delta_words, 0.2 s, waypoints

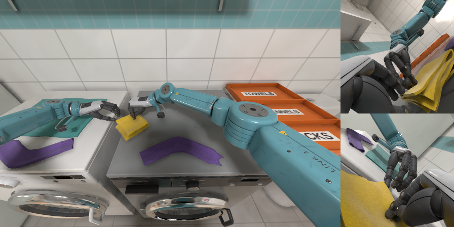R -176 368 413, -40 91 6, -90 -41 15, 0, tips 14 59 117, 21 42 123, 4 48 125. L -264 363 406, 65 74 17, -72 67 -19, 21, tips 15 -29 124, 21 -65 125, 4 -65 125. Base. Head 0 40. Camera 395, 0 65 76, 100 0 0

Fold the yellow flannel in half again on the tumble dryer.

R right 4 up 22 away 2 tipaway 0t505513492i497485491m501489494 L right 0 tipaway 0 open 1t500500500i500500500m500500500 B500500500 E501500
